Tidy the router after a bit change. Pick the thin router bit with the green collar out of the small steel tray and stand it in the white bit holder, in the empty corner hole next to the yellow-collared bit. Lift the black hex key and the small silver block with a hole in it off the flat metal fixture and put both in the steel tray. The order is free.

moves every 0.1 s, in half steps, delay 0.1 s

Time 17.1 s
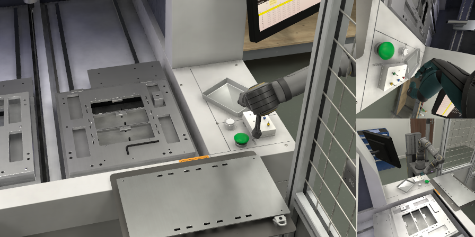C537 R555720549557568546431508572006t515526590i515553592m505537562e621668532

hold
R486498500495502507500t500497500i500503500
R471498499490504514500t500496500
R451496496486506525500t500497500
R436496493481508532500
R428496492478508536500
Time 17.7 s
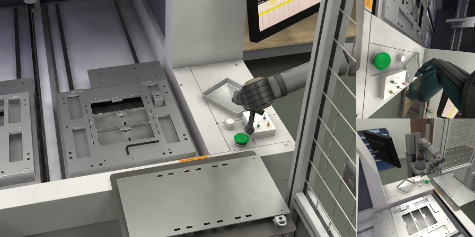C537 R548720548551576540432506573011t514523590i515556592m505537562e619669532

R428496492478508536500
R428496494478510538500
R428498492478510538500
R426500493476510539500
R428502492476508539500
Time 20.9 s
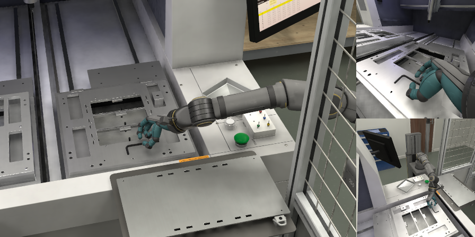C537 R475745543443578474458500591009t515524590i515555591m505537562e593702536

R493520509
R495512507
R497508505
hold
hold
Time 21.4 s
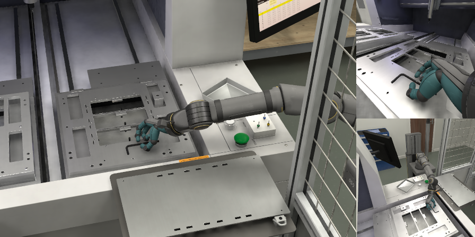C537 R473748544443578474458500591008t515524591i515554592m505537562e591706536

Ri500501500
Rt500505500i501495500
hold
Ri500495500
Ri500495500
Ri500495500
Rt499502500i500495500
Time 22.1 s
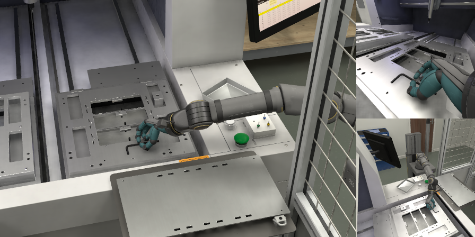C537 R473748545443578474458500591001t515529591i515549592m505537562e591707536

Rt499503500i500495500
Rt499504499
Rt500501499i501499499
Rt500503498i501497497m500500499
R498500500i501496497m500500497
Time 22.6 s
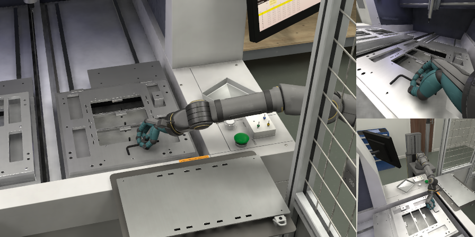C537 R473748545443578474458500591000t515530591i516544593m505537562e591707536

R498496500
R500490500t500502499i500497498m500500497
R500482500m500500497
R500478500
R500482500
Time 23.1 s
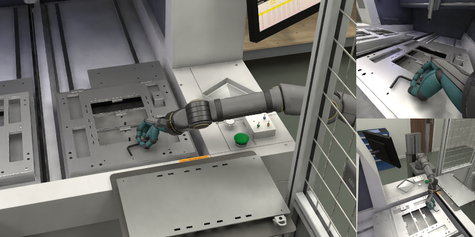C537 R473747545443578474458500591000t515530591i516544592m506537558e591706536

R500488500
hold
hold
hold
R506480501
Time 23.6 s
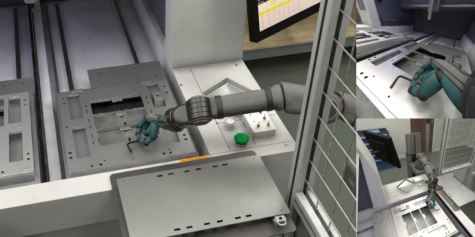C537 R473745544443578474458500591000t515530591i516544592m506537557e591706536

R515458504
R533434513500504500500
R552424521500508500500
R575436538500516500500e562394520
R590456551500524500500
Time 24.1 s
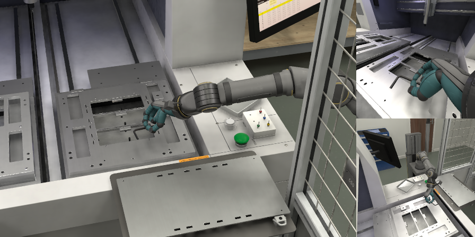C537 R480733547442578476461500592000t515530591i516544592m506537557e596695538

R598474560500528500500
R600478564500530498500t501504499
R601480566500530498500t501504498
R600480564500530498500i501496498m500500499
R600482564500528498500t501504498m500500498
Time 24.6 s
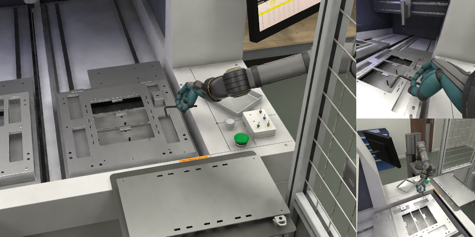C537 R502727561438577489482500598000t515530591i516544592m506537557e613675539

R598486564500528498500
R598494564500526498500
R598504564500522498500m500500499
R598516562500518498500
R598526562500514498500
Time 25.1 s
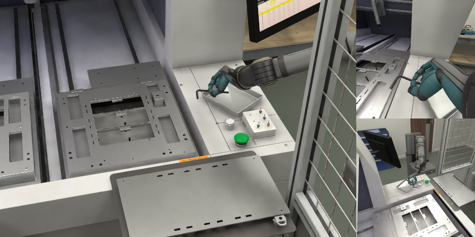C537 R525725577437577501502500600000t515530591i516544592m506537555e628665537

R589540556500510498500
R575552548500508498500
R546564531
R521564515
R504550501
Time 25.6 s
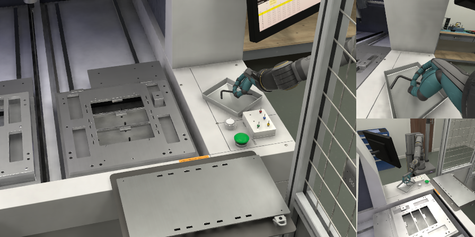C537 R542736587437578505508500600000t515530591i516544592m506537554e636662537

R500528500t501503499i500498499
Rt500501500i500499500
R498504500t500499500i500501500
Rt500498500
Rt500497500i500502500
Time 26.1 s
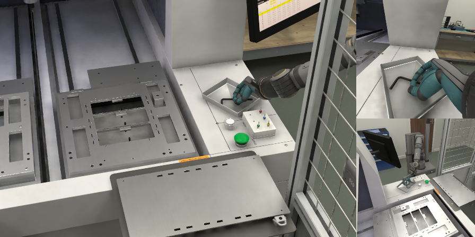C537 R542741588438578505509500600000t515530591i516544592m506537554e633663537

Rt500497500i500503500
Rt499494500i499507500m500500501
Rt499494500i499508499m500499504
Rt499495500m500500505
Ri499503500m500500505
Rt499501500m500500505
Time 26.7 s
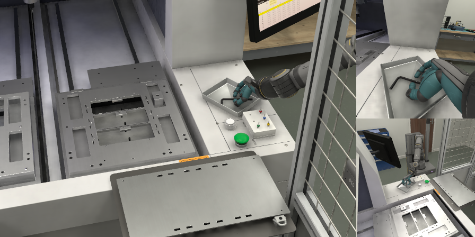C537 R542741588438578505508500600009t515523590i515553591m506536558e633663538

Rt500501500i500498500m500500503
Rt500502499i500497499m500500499
Rm500500497
Rt500502500
Rm500500498
Rt500501501i500502501m500500502
Rm499500504
R500496500
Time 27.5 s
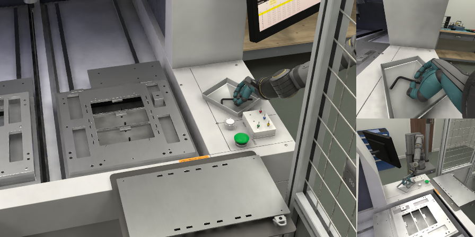C537 R542741587438578505508500600005t515526590i515551591m506536559e633663538

R498478500
R492458501
R463440508500494502500
R430434518500488502500
R403440525500482502500e459520533
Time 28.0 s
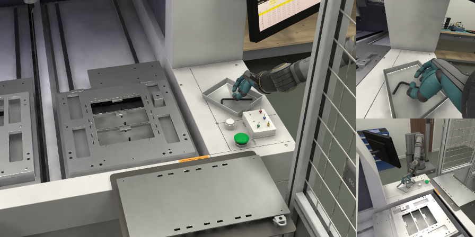C537 R540735588437578505507500600006t515526590i515553591m505536563e634663537

R391452527500480502500
R385466530501480504500
R379480529501478504500
R375496530501478504500
R377512529499478504500
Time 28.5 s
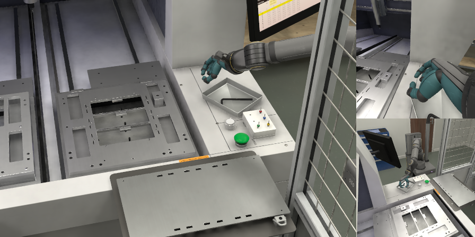C537 R515725593437577495492500600006t515526590i515553591m505536563e621670546

R383532528499480504500
R393548525501484504500
R418556518
R443552510
R470532503
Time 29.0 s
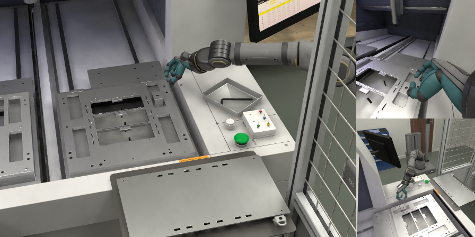C537 R490732599437576486479501598006t515526590i515553591m505536563e602694556

hold
hold
hold
hold
Rt500497504i499504505m500500503
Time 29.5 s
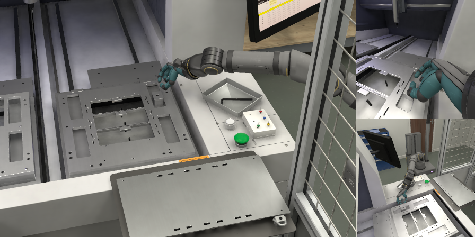C537 R487736599436576486479500598006t515526590i515553591m505536563e599701556

R500500500t500491510i498515512m500504518
Rt501477514i499527513m499523536
Rt498469509i502530506m498544537
Rt500477504i504520501m499544523
Rt498486499i504509499
Rt499494499m501513500
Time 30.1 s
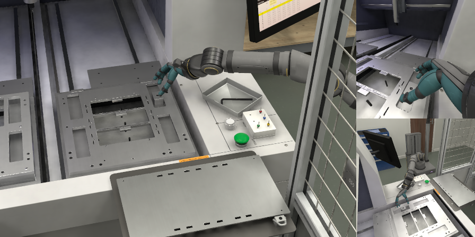C537 R486736599436576486479500598071t514496605i515586605m503573605e599701556

Rt499496499i501501500m500509500
Rm500506500
R500500500t500503501i500498501m500496500
R498504500t500509501i500492501m500489500
R498508498t500511501i500489501m500489500
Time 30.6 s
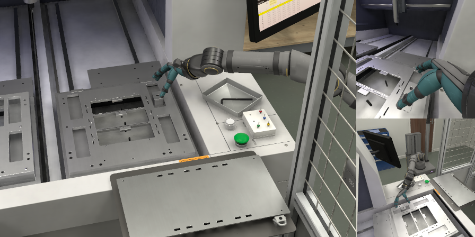C537 R486736599436576486479500598080t513490604i518589604m503588606e599701556

R496514499t500512500i500488500m500489500
R496520499500498500500t499509500i500491500m500496500
R494524501t499504500i500496500m500495500
R494524501t500502500m500498500
R496522501t501508500i500495500m500496499
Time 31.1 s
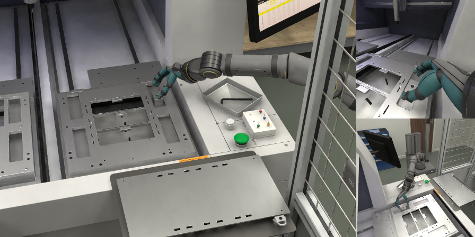C537 R486740599436576486478500598055t512505605i518573605m504574606e598703556

R498520500t500501500i500499500m500499500
R498520500t500508500i500494500m500496500
R498518500t500498500i500501500m500501500
R500514500m500501500
R500510500
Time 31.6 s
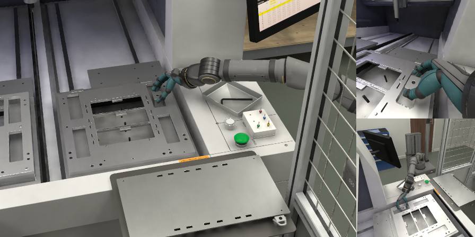C537 R485744599436576486478500597046t513511605i517569606m504570605e597705556

hold
hold
hold
Rt500502500i500498500m500497500
Rt500507500i500492500m500492500
Rt500511500i500489500m500488500
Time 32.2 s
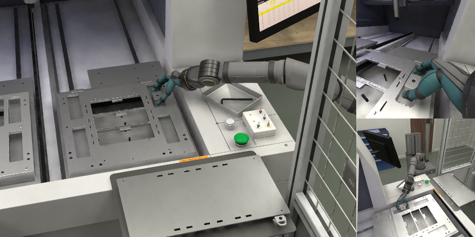C537 R485746599436576486478500597049t513509605i518570606m504570605e597706556

Rt500502500i500499500m500499500
Rt500509498i500495499m500497499
Rt501516496i500491498m500495498
Rt501520495i500487497m500493498
R502492500
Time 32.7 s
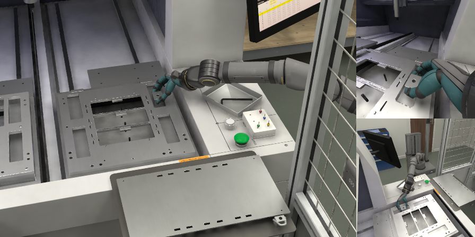C537 R485746599436576486478500597035t513516604i518564605m504564605e597706556

R502486500t501519495i499486497m500491498
R500476500
R500472500
R500472498m500492498
R500478498
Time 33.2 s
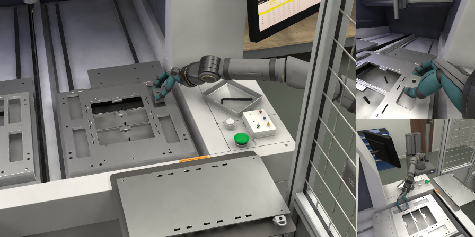C537 R485742599436576486478500598034t513516604i517563605m503564605e597705556

R500486500
hold
hold
hold
R506476499
R513454496
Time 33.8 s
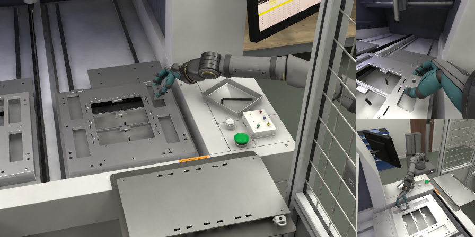C537 R485740599436576486478500598034t513516604i517563605m503564605e597704556

R536436484500512500500
R558438470500524500500e546396472
R574456459500536500500
R582478456500540500500
R582492459500544500500
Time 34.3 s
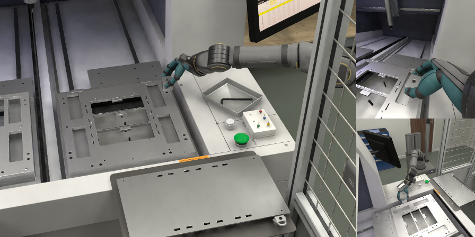C537 R494729595435576493490500599034t513516604i517563605m503564605e604688552

R581496464500546498500
R578496472500546498500
R576496481500546498500
R572496494500546500500
R567496503500546498500
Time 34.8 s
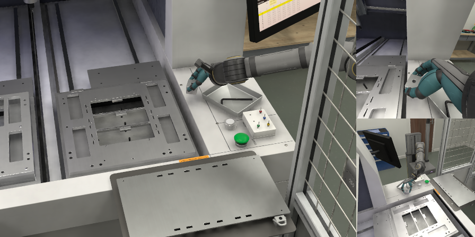C537 R512727589436575516524500597034t512516604i517563605m503564605e612675540

R563494513500546498500
R563494522500546498500
R562496528500546498500
R558504531500544498500
R543530523500534500500
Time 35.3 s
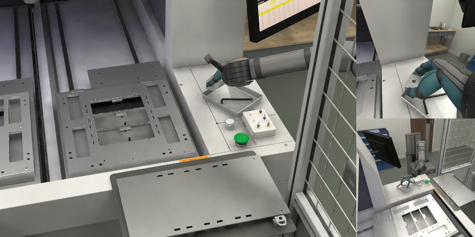C537 R528726593446575537557500582034t512516604i517563605m503564605e614673537

R525552514502520500500
R511550506500510498500
R502532502500504498500t501515497i500490498m500494499
Rt500505500i500497500m500498500
R500504500t500499500i500501500m500501500
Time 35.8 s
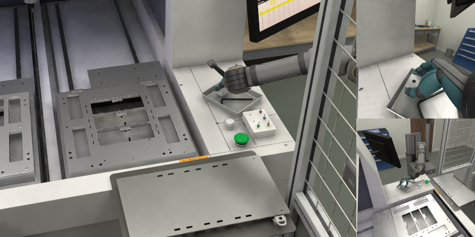C537 R534734596453576546570500572035t512516604i517563605m503564605e611676537

Rt500499500i500501500m500501500
Rt500499500i500502500m500502500
Rt500498500i500502500m500503500
Rt500497500i500504500m500504500
Ri500502500m500502500
Rt500497500
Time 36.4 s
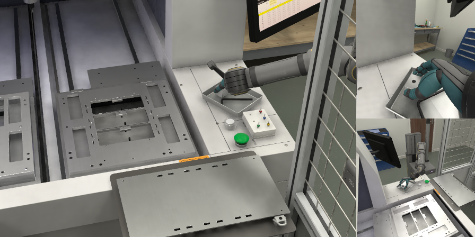C537 R534735596453576546570500572044t512511604i517568605m503568605e611676537

Ri500501500
hold
Rt501500500
Ri501500500
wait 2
R500490500
R500478500t500498500i500503500m501503500e507494507
R499456496t500492500i500508500m501508500
R498438488
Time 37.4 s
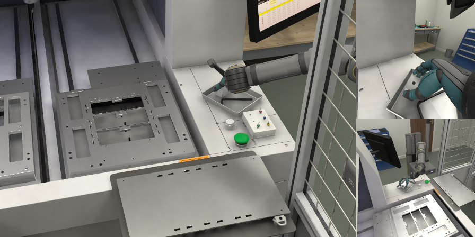C537 R534732596453576546570500572048t513509604i518570605m503570605e611676538

R493420471
R490412455
R492422455
R494442465
R497468480
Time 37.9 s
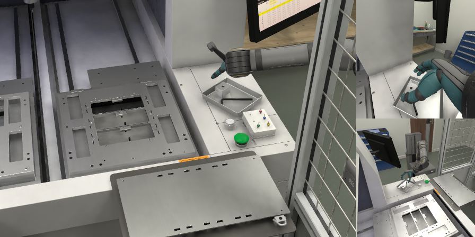C537 R533715589453576546570500572061t513502604i518576605m504576605e614673536

hold
hold
hold
hold
hold
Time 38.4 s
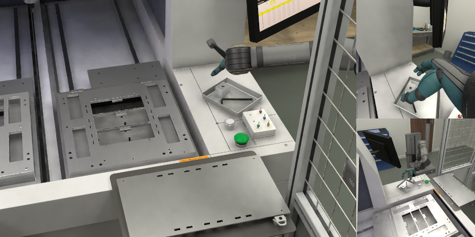C537 R532712587453576546570500572061t513502604i518576605m504576605e615673535

hold
hold
hold
hold
hold
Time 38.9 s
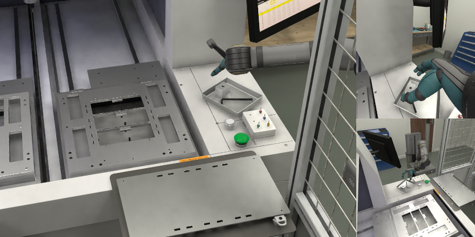C537 R532712587453576546570500572061t513502604i518576605m504576605e615673535

done
